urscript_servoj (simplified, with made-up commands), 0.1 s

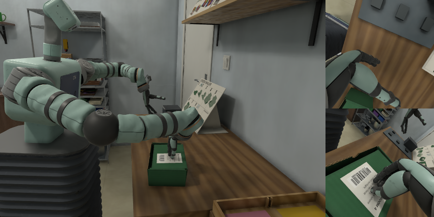R joints 71 45 -61 71 139 -89 -40, 526 -121 878, -11 0 -99, -18 98 2, 7, tips 12 30 104, 18 50 106, 4 49 105. L joints 58 79 -49 134 89 -90 -92, 472 242 972, 89 -15 -42, 42 -7 91, 81, tips 13 11 103, 17 -87 105, 4 -90 105. Torso joints 230. Camera 490 -896 1276, 0 96 -27, 100 1 2
right: servoj([1.2461, 0.7796, -1.0612, 1.2404, 2.4312, -1.5467, -0.7064])
right: rq_move(232)
right: set_thumb([0.012, 0.030, 0.104])
right: set_index([0.018, 0.050, 0.106])
right: set_middle([0.004, 0.049, 0.105])
left: servoj([1.0136, 1.3861, -0.8567, 2.3472, 1.5565, -1.5644, -1.6113])
left: rq_move(0)
left: set_thumb([0.013, 0.011, 0.103])
left: set_index([0.017, -0.087, 0.105])
left: set_middle([0.004, -0.090, 0.105])
set_torso([0.230])

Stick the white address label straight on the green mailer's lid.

right: servoj([1.2512, 0.7817, -1.0590, 1.2353, 2.4389, -1.5553, -0.7050])
right: rq_move(226)
right: set_thumb([0.010, 0.029, 0.104])
right: set_middle([0.004, 0.049, 0.106])
left: servoj([1.0623, 1.2839, -0.9180, 2.3827, 1.5109, -1.6674, -1.4474])
left: rq_move(31)
left: set_thumb([0.013, 0.001, 0.104])
left: set_index([0.017, -0.078, 0.105])
left: set_middle([0.004, -0.079, 0.105])
